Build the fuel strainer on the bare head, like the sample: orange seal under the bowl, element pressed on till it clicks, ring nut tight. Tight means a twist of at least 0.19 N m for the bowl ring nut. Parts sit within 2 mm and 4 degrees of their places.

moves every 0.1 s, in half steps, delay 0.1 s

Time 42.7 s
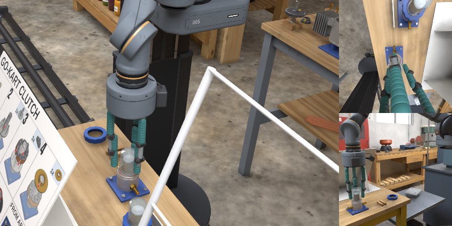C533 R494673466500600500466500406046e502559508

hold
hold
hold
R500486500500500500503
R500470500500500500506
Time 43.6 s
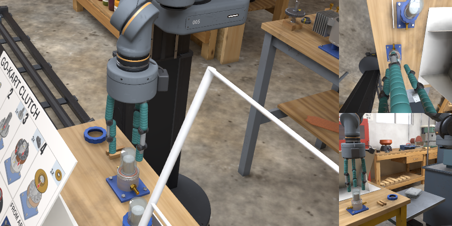C533 R493662468500600499469499405056e503552514

R478482547502482500500
R473498552500478500504
R471506556500476500500
R471504556502476500505
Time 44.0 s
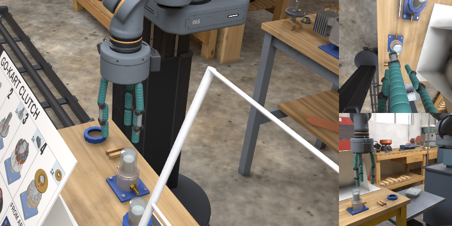C533 R487660480500600499487499401064e499546521

R473504556502476500500
R471506556502476500505
R472506558502478500500
R474506558500478500503
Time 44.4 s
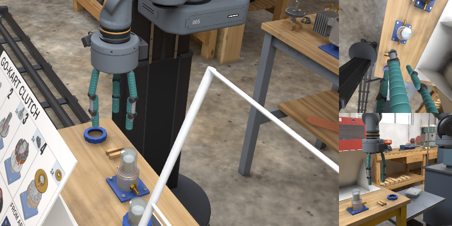C533 R481661493501600500505500400072e494543528

R473510556500476500500
R473516554502476502500
R472526550502476502500
R474534545500476500500
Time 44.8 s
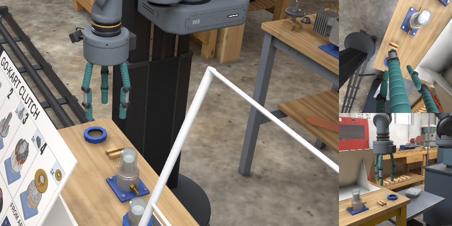C533 R475666504500600500523500403074e488541532

R477540543500478500500
R478542538500478500500
R483550529502486500500
R487556521502494500500
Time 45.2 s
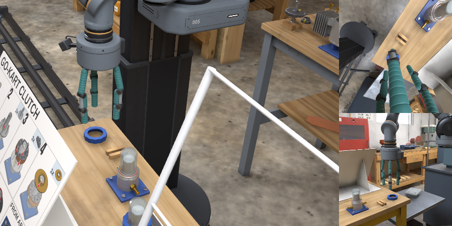C533 R470676511501600500536500407074e480546530

R494560511
R499558504
R500548500
R500532500
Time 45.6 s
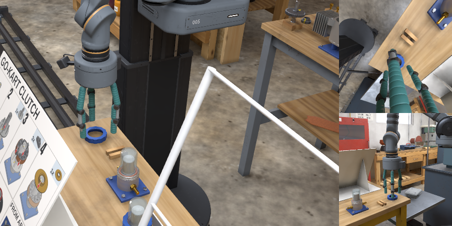C533 R470688512501600501536500407074e475555522

R498516500
hold
hold
hold
hold
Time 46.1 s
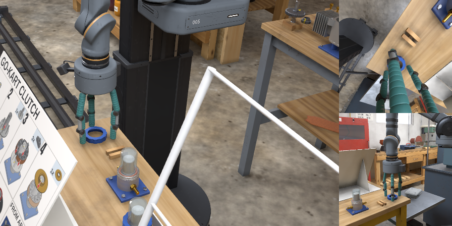C533 R470689513500600500536500407074e474557521

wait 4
R500502498498500500491
R498504498498500500477
hold
R500500498500500500500
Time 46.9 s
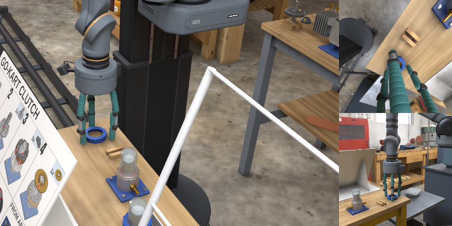C533 R469690512500600500536500407063e474557521

hold
hold
hold
R500500500500500500494
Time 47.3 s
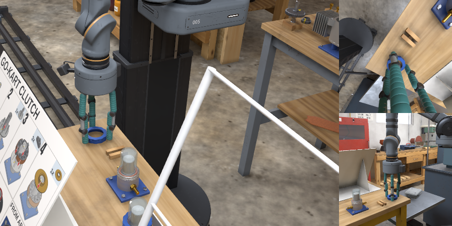C533 R470689512500600500536500407056e474557521

hold
hold
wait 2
R498488500
R498474500
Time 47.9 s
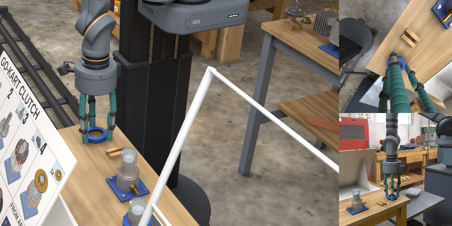C533 R470689512500600500536500407056e474556521

R500460502
R502450500
R503444495
R508444488
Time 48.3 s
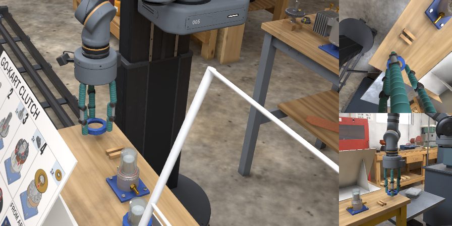C533 R469680512500600499536500407056e478548528

R512450476
R516458465
R521468458
R522474455
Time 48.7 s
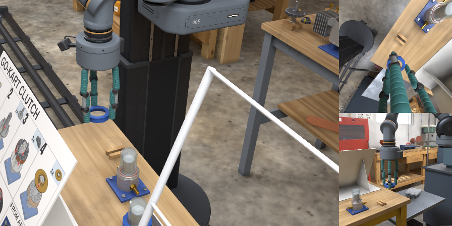C533 R473668505500600500536500407056e485543531

R522476451
R522478451
R522480453
R520480454
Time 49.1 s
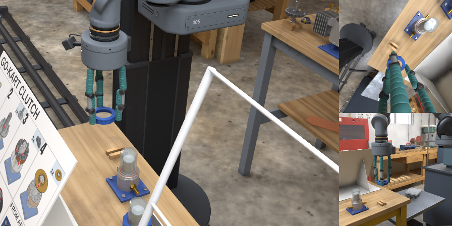C533 R478663495500600500536500407056e490543529

R522480451
R524482451
R526486451
R528492450
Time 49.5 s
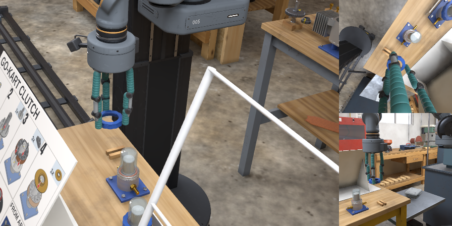C533 R483659484500600500536500407056e495545525

R530496450
R530498452
R532500452
R530502452
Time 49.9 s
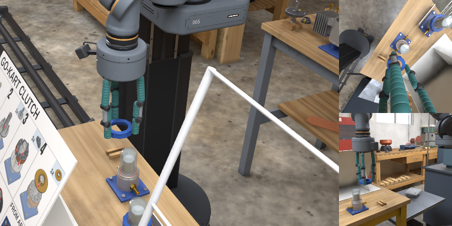C533 R490659473500600500536500407056e499548519

R525514459
R517528471
R509532482
R501526494
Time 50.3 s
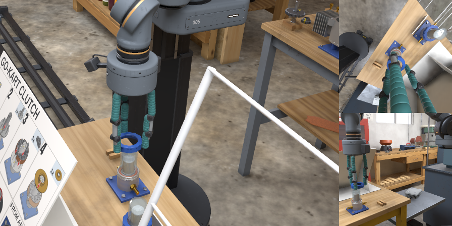C533 R494664467500600500536500407056e502554513

R498514500
R498504500
hold
hold
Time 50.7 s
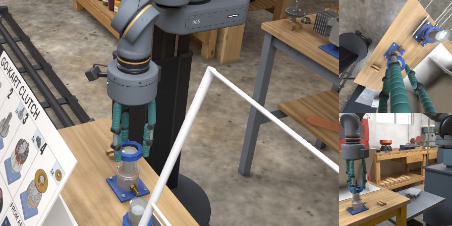C533 R494666466500600500536500407056e501555512

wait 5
R500502500
R500504498
R499506496
R499508496
R500508498
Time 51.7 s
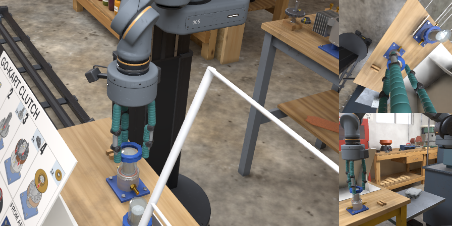C533 R493667466500600500536500407056e501556511

R500508500
R498510500
R498512500
R500512500
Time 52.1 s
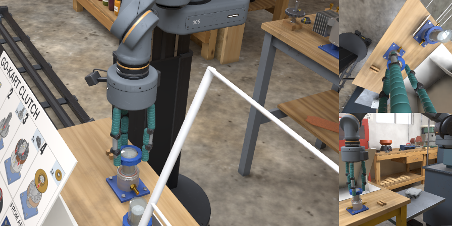C533 R493669466500600500536500407056e501557510

R500510500
R500510500
R500510500
R500510500
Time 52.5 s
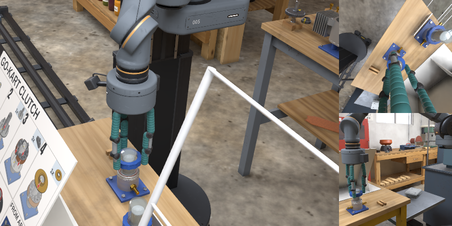C533 R493671466500600500536500407056e501558509

R500510500
R500512500
R500512500
R500510498
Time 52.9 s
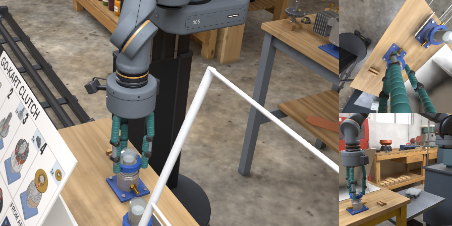C533 R493674466500600500536500407056e501560508

R500510500
R500510500
R500510500
R500508500
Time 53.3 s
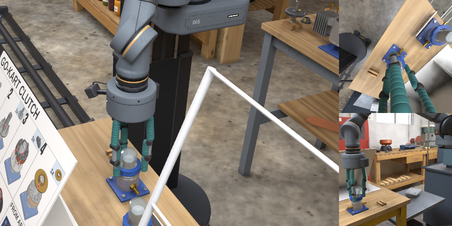C533 R493676466500600500536500407056e501561507

R500506500
R500504500
R500504498
R498506500
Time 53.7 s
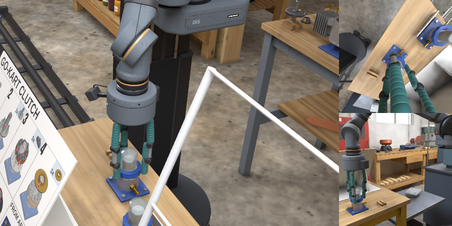C533 R493677466500600500536500407056e501562507

hold
R500500498
hold
hold
